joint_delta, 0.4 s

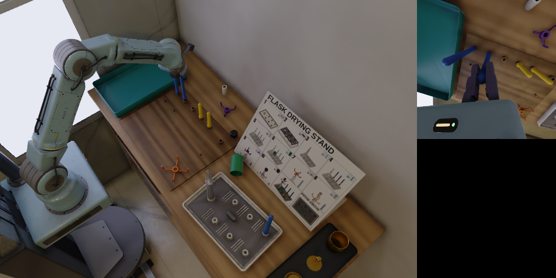R joints -13 37 -12 87 15 46 124, 682 89 181, 32 20 -93, 50 -87 -1, 11. Torso joints 512. Base. Camera 246 -743 1145, 29 45 -84, 80 -60 -5

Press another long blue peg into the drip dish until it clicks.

R493486489484480536504489 B500500500
